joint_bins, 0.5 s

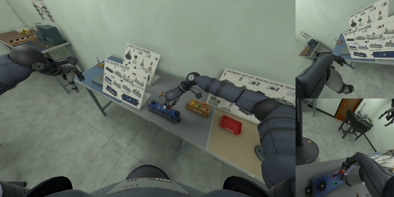R joints 71 43 -84 83 113 -67 -74, 517 -151 142, 0 0 -100, -24 97 0, 10, tips 15 34 124, 24 59 125, 7 58 125, -10 43 56, -22 42 51. L joints 79 75 -66 116 65 -78 50, 518 360 333, 0 0 -100, -99 -17 0, 73, tips 15 -3 125, 24 -91 126, 6 -91 126, -10 -40 66, -21 -39 59. Torso joints 822. Base. Head 0 50. Camera 127 0 680, 64 0 -77, 0 -100 0

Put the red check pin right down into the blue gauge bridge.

126 128 128 128 127 129 127 0 128 128 128 128 128 128 128 128 128 128 128 128 128 128 128 128 128 128 128 128 128 128 195 128 128 128 128 128 128 128 128 128 128 128 128 128 128 128 128 128 128 128 128 128
